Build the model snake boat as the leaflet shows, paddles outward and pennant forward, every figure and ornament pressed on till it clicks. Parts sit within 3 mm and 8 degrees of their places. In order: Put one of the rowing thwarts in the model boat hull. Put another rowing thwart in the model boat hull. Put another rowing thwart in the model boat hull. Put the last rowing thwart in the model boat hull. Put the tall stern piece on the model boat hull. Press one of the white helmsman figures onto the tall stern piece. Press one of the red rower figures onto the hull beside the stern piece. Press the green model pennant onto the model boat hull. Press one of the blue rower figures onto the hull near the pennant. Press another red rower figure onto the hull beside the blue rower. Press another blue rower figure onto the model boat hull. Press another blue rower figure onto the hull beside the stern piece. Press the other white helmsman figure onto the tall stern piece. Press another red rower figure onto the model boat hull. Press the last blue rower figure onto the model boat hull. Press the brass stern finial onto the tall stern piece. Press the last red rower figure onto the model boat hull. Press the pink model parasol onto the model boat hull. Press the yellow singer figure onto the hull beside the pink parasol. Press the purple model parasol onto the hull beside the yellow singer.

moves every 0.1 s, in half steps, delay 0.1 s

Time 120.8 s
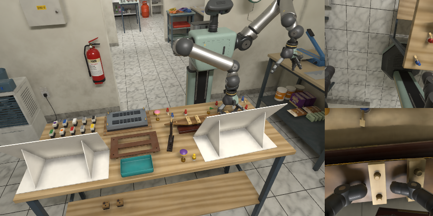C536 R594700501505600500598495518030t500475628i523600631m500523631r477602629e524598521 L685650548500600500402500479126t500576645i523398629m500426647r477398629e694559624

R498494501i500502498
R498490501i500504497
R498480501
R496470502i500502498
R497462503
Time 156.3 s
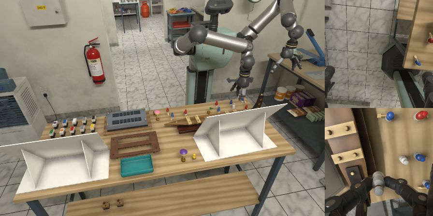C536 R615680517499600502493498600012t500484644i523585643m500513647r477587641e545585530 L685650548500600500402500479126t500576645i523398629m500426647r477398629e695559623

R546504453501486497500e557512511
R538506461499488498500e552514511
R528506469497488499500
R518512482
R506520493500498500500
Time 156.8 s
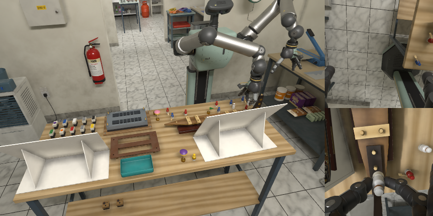C536 R626683507499600502482498598012t500484644i523585643m500513647r477587641e558589532 L685650548500600500402500479126t500576645i523398629m500426647r477398629e694559623

R499530498
R497536503
R497530503499500498500
R499516503
R499506503
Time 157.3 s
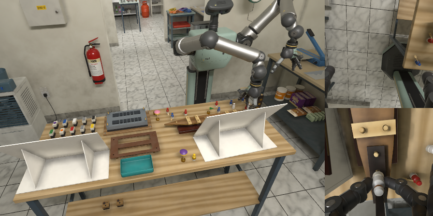C536 R626690507499600503481497598012t500484644i523585643m500513647r477587641e558593530 L685650548500600500402500479126t500576645i523398629m500426647r477398629e694559623

hold
R496498502
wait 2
R496500502
R496500500
R496502500
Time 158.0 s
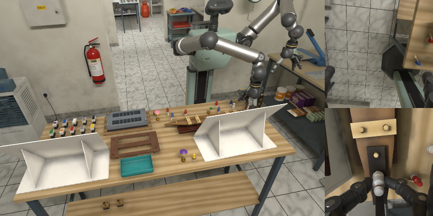C536 R626691507500600502481498598012t500484644i523585643m500513647r477587641e558594530 L685650548500600500402500479126t500576645i523398629m500426647r477398629e694559623

R496502502
R497502503
R499502503
hold
R496502502
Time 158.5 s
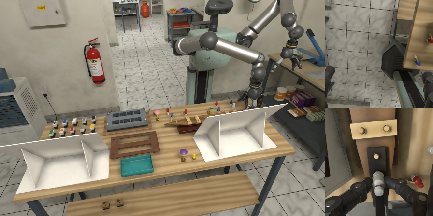C536 R626692507500600502481498598012t500484644i523585643m500513647r477587641e558594530 L685650548500600500402500479126t500576645i523398629m500426647r477398629e694559623

R496502502
R496502502
R496502502
R497502503
hold
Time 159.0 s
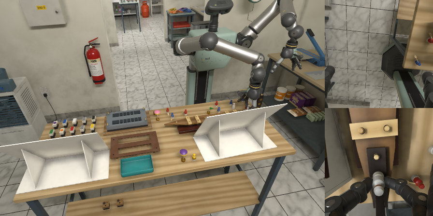C536 R626693507500600502481498598012t500484644i523585643m500513647r477587641e558595529 L685650548500600500402500479126t500576645i523398629m500426647r477398629e694559623

hold
hold
R498500501
R498502501
R496502502
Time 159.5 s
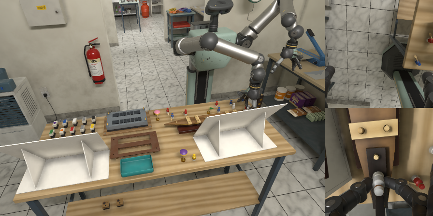C536 R626693507500600502481498598012t500484644i523585643m500513646r477587641e558595529 L685650548500600500402500479126t500576645i523398629m500426647r477398629e694559623

R496502502
R496504502
R496504502
R496506502
hold
R496506502
hold
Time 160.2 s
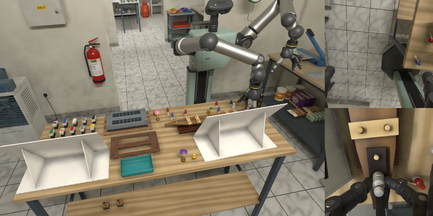C536 R626694507500600502481498598011t500485644i523585643m500513646r477587641e558595529 L685650548500600500402500479126t500576645i523398629m500426647r477398629e694559623

hold
Rt500521490m500467481
Rt500523489m500465479
R496508502m500464478
hold
R496510502t500523489m500464479
hold
R496512502
hold
hold
R496512502501500502500
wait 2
R496508502
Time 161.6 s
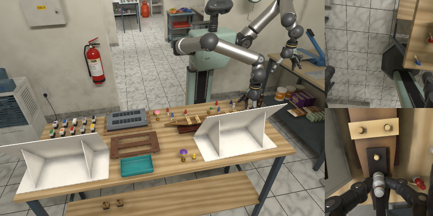C536 R626694507499600503482497598011t500485644i523585643m500513646r477587641e559596529 L685650548500600500402500479126t500576645i523398629m500426647r477398629e694559623

R496504502
R496502502
R496498502
R496496502
hold
R496496502
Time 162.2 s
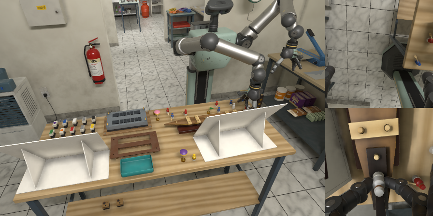C536 R626693507499600503481497598011t500485644i523585643m500513646r477587641e559595530 L685650548500600500402500479126t500576645i523398629m500426647r477398629e694559623

hold
hold
R496494502
R496492502
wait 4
R496496502
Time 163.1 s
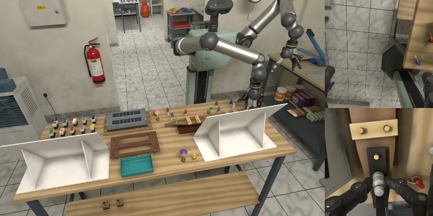C536 R626692507499600503482497598011t500485644i523585643m500513646r477587641e559595530 L685650548500600500402500479126t500576645i523398629m500426647r477398629e694559623

R497494503
R497492503
R497492503
hold
hold
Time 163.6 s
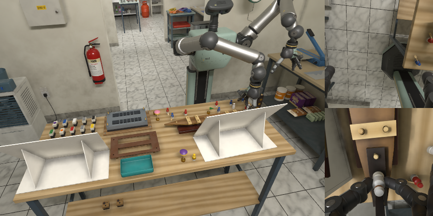C536 R625691507499600503481497598011t500484644i523585643m500513646r477587641e558594530 L685650548500600500402500479126t500576645i523398629m500426647r477398629e694559623

hold
R498500501t500527485m500459472
R498502501t500528485m500458471
R498502501t500528484
R499502503
R499504503m500457470
R499504503t500528485
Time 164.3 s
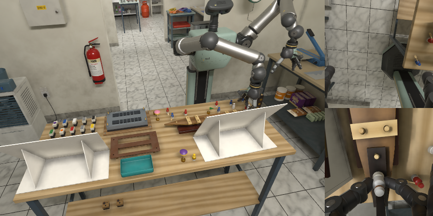C536 R626692507499600503481497598010t500485644i523585643m500513646r477587641e559595530 L685650548500600500402500479126t500576645i523398629m500426647r477398629e694559623

R498504501
R496502502
R496502502
R496504502
R496506502
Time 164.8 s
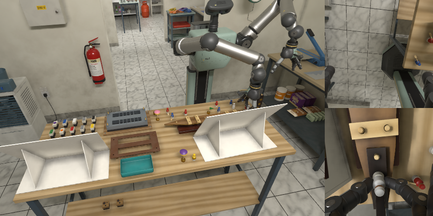C536 R626693507499600503481497598010t500485644i523585643m500513646r477587641e559595529 L685650548500600500402500479126t500576645i523398629m500426647r477398629e694559623

R496508502
R496510502
R496512502
R496514502
R496516502
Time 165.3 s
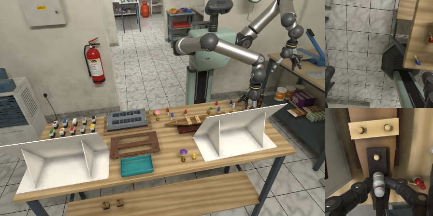C536 R626694507499600503482497598010t500485644i523585643m500513646r477587641e559596529 L685650548500600500402500479126t500576645i523398629m500426647r477398629e694559623

R496518502
hold
R496518502
hold
hold
R496522502t500529483m500455468
R497524503t500530483m500455467
R497524503
R497526503
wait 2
R499520503t500528484m500456470
R498514501t500526486m500458473
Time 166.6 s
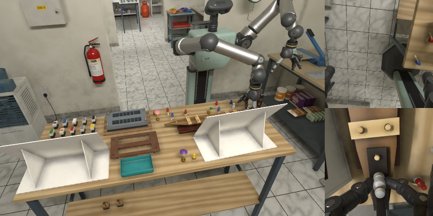C536 R626694506499600502482498598010t500486643i523585643m500514645r477587641e559596529 L685650548500600500402500479126t500576645i523398629m500426647r477398629e694559623

R498508501t500525487m500459475
R498504501t500524488m500461476
R499500503m500461477
R497498503t500523488m500462477
R499496503t500523488m500463478
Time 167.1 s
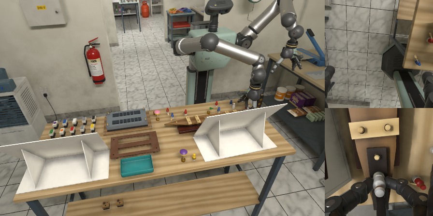C536 R626694507499600503481497598011t500485644i523585643m500514646r477587641e559596529 L685650548500600500402500479126t500576645i523398629m500426647r477398629e694559623

hold
R499496503
hold
hold
hold
R498494501t500523489m500464479
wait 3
R499494503
hold
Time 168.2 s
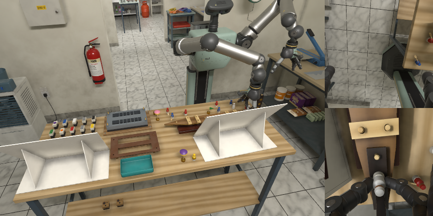C536 R626693507499600503481497598011t500485644i523585642m500514646r477587641e559595530 L685650548500600500402500479126t500576645i523398629m500426647r477398629e694559624

hold
hold
R496500502
hold
hold
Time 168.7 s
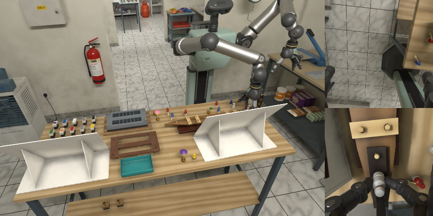C536 R626693507499600503481497598011t500485644i523585642m500514646r477587641e559595530 L685650548500600500402500479126t500576645i523398629m500426647r477398629e694559623

R496496502
R496492502
R497492503
R497494503
hold
hold
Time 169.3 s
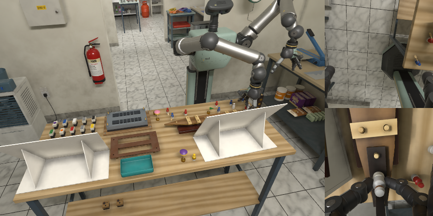C536 R626692507499600503481497598011t500485644i523585642m500514646r477587641e559594530 L685650548500600500402500479126t500576645i523398629m500426647r477398629e694559623

hold
R498502501
R496504502
R497506503
R497504503
R498504501
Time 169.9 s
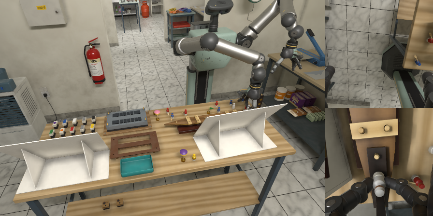C536 R626693507499600503482497598011t500485644i523585642m500514646r477587641e559595529 L685650548500600500402500479126t500576645i523398629m500426647r477398629e694559623

R498504501
R499504503
R497506503
R496508502
R498510501
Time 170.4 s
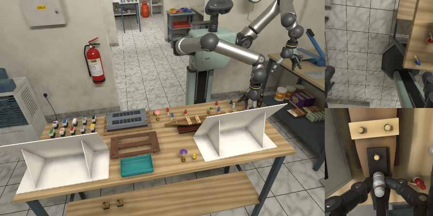C536 R626694507499600503482497598011t500485644i523585642m500514646r477587641e559596529 L685650548500600500402500479126t500576645i523398629m500426647r477398629e694559623

R499512503
hold
hold
R496506502
R496502502
R496500502
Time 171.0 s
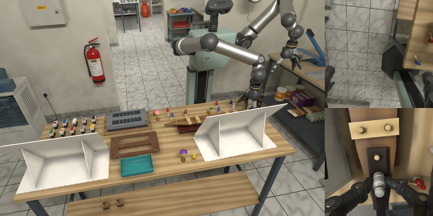C536 R626694507499600503481497598011t500485644i523585642m500514646r477587641e559596529 L685650548500600500402500479126t500576645i523398629m500426647r477398629e694559623

R497498503
R497496503
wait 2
Rt500512495i500502499m500480492r500501499
Rt500501500i500501500m500499500r500501500
Rt500499500m500501500
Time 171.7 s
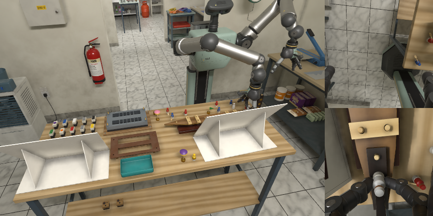C536 R626693507499600503482497598012t500485644i523586642m500514646r477586642e559596529 L685650548500600500402500479126t500576645i523398629m500426647r477398629e694559624

Rr500501499
R498498501t500500499i500499500m500500499
Rt500500499i500500501m500501499
Rt500495500i500502499m500505500r500503498
Rt500493500i500510493m500507500r500509494
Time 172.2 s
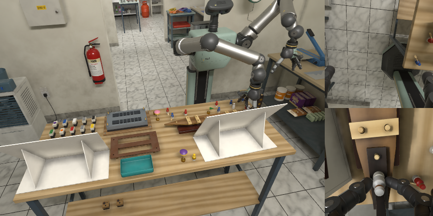C536 R626693507499600503481497598018t500482644i523587642m500517646r477587641e559596529 L685650548500600500402500479126t500576645i523398629m500426647r477398629e694559623

Ri500508495m500505500r500512491
Rt500497500i500512491r500511492
Ri500509493r500508493
Rr500505495
Ri500505496r500503497
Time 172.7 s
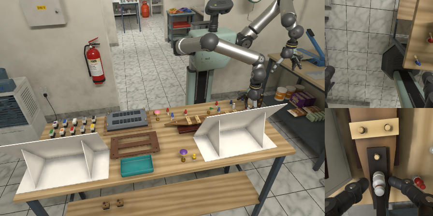C536 R626693507499600503481497598028t500476644i523599633m500522646r477600631e559596529 L685650548500600500402500479126t500576645i523398629m500426647r477398629e694559623

hold
Ri500503497
hold
Ri500503497
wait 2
R497494503
R497488503
R496478502
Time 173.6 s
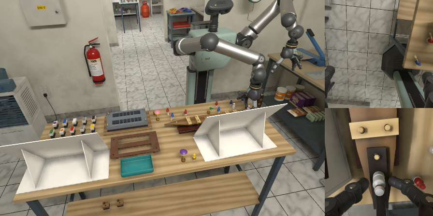C536 R626693507499600503481497598028t500476644i523600631m500522646r477602629e559595530 L685650548500600500402500479126t500576645i523398629m500426647r477398629e694559623

R496470502
R496462502
R498458501
R498464501e503478512
R495474504
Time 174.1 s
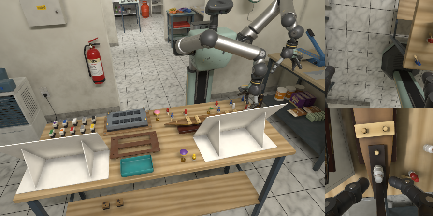C536 R626684507499600503481497598028t500476644i523600631m500522646r477602629e558589532 L685650548500600500402500479126t500576645i523398629m500426647r477398629e694559623

R489480509
R480484515
R471486523
R463490531500498500500
R457492533500488500500
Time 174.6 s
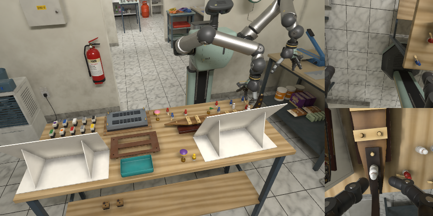C536 R621679510499600503481497598028t500476644i523600631m500522646r477602629e551585531 L685650548500600500402500479126t500576645i523398629m500426647r477398629e695559623

R455492534500476500500
R457494533502468499500
R464496532501466497500
R465500530499464498500
R465502530500464500500
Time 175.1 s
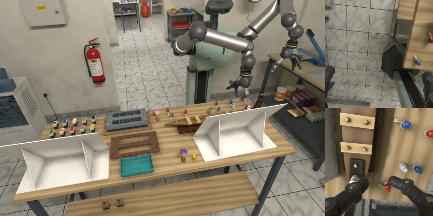C536 R611678519500600502457498590028t500476644i523600631m500522646r477602629e539581531 L685650548500600500402500479126t500576645i523398629m500426647r477398629e695559623

R465504530500464500500
R465506530500464500500e474488506
R465510530500464500500e476488505
R465510530500464500500
R467510529500464500500
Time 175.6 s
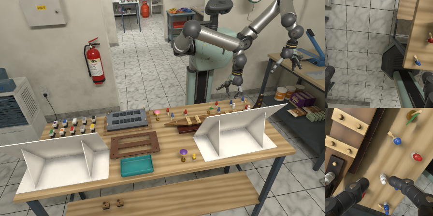C536 R601680526499600501429498570028t500476644i523600631m500522646r477602629e532578532 L685650548500600500402500479126t500576645i523398629m500426647r477398629e695559623

R468510528502466499500
R471512529499464498500
R473512529499464498500
R475514530500464500500
R479516528500466500500
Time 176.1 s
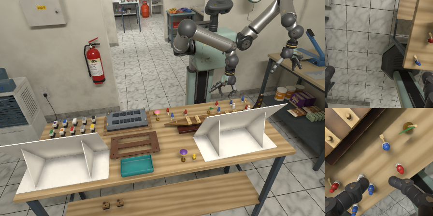C536 R594684534500600501409499542028t500476644i523600631m500522646r477602629e527577532 L685650548500600500402500479126t500576645i523398629m500426647r477398629e695559623

R481520527499464498500e498500501
R483524527499464498500
R482528525500464500500
R482530525500466500500
R484530524499474498500
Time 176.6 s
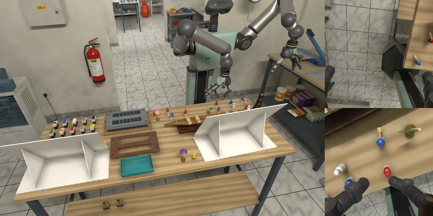C536 R589691541500600501400500509028t500476644i523600631m500522646r477602629e527579531 L685650548500600500402500479126t500576645i523398629m500426647r477398629e695559623

R486532523499482498500
R489528520
R492522516500498500500
R494516511
R496510506
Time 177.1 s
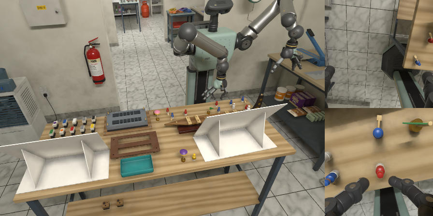C536 R587698546500600500400500497028t500476644i523600631m500522646r477602629e528582529 L685650548500600500402500479126t500576645i523398629m500426647r477398629e695559623

R497502503
R497500503
hold
hold
R496502502
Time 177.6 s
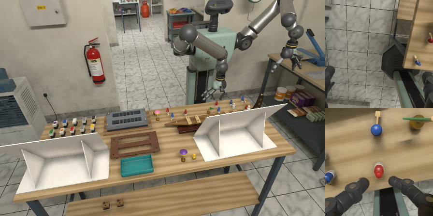C536 R586699546500600500400500498028t500476644i523600631m500522646r477602629e529583528 L685650548500600500402500479126t500576645i523398629m500426647r477398629e695559623

R496508502498500501500
R496520502
R498528501e514516492
R496530502e512516493
R496524502
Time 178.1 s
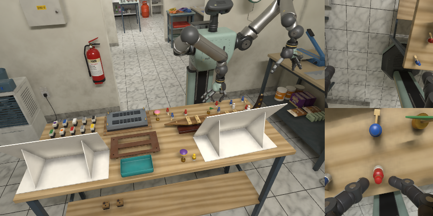C536 R586705546500600500400500498028t500476644i523600631m500522646r477602629e532586527 L685650548500600500402500479126t500576645i523398629m500426647r477398629e695559623

R498518501
R498516501
R498512501
R498506501
R498504501
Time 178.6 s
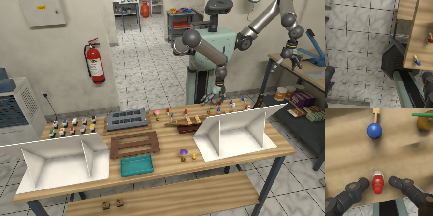C536 R586709546500600500400500498028t500476644i523600631m500522646r477602629e533589526 L685650548500600500402500479126t500576645i523398629m500426647r477398629e694559623

R499504503
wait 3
Rt500502500i500502498m500498500
Rt500504500m500496500
hold
Rt500504501m500496501
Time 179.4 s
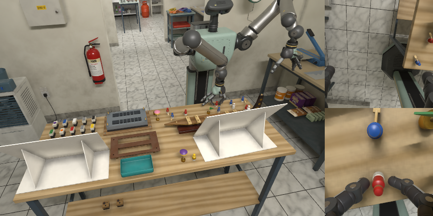C536 R586710546500600500400500498024t500478644i523600632m500520646r477602629e534589525 L685650548500600500402500479126t500576645i523398629m500426647r477398629e694559623

Rt500504501i500503497m500496501
Rt500504500m500496500
Rt500505500m500494500
Rt500506500m500494500
Rt500507498i500503498m500489496r500499502
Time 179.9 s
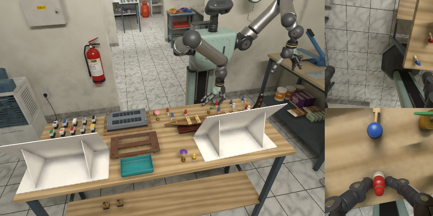C536 R586710546500600500400500498015t500483645i523599632m500516647r477602629e534589525 L685650548500600500402500479126t500576645i523398629m500426647r477398629e694559623

Rt500513494i500499500m500479490r500496504
R496500502t500518491i500496503m500471484r500494505
Rt500518491i500494505r500492506
Rt500519491i500494505m500471485r500493505
Ri500493505r500493505
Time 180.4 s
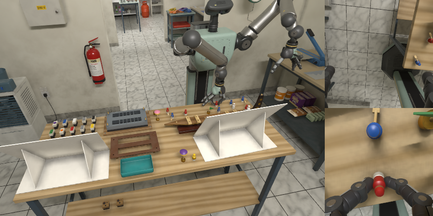C536 R586710546500600500400500498011t500485645i523596635m500514647r477595635e533589525 L685650548500600500402500479126t500576645i523398629m500426647r477398629e694559623

Ri500494504r500493504
Ri500494504r500493504
Ri500494504r500493504
Rr500493504
hold
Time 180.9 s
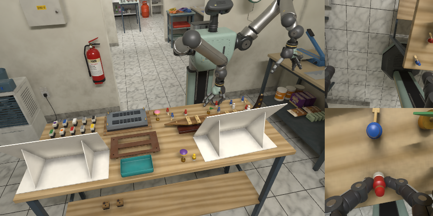C536 R586710546500600500400500498011t500485645i523587641m500514647r477586641e533589525 L685650548500600500402500479126t500576645i523398629m500426647r477398629e694559623

R498496501i500499500r500493503
R498492501
R498484501
R499474503i500497501
R499462503
